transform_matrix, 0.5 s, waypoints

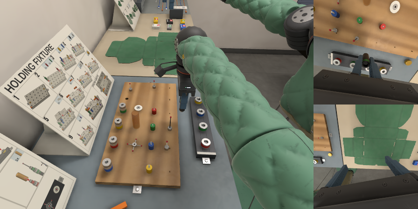R 528 -612 273, 0 0 -100, 0 -100 0, 110. L 603 -110 92, 0 0 -100, -27 -96 0, 19. Base. Camera 798 336 516, -17 -72 -67, -98 22 1
right matrix: 1.000 0.000 -0.002 0.528 0.000 -1.000 0.002 -0.612 -0.002 -0.002 -1.000 0.273; gripper: 0.110
left matrix: 0.964 -0.267 0.004 0.603 -0.267 -0.964 -0.002 -0.110 0.004 0.001 -1.000 0.092; gripper: 0.019
base: 0.000 0.000 0.000

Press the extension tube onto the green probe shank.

right matrix: 1.000 0.000 -0.003 0.528 0.000 -1.000 0.003 -0.612 -0.003 -0.003 -1.000 0.274
left matrix: 0.962 -0.275 -0.004 0.543 -0.275 -0.962 0.002 -0.054 -0.005 -0.001 -1.000 0.079; gripper: 0.000
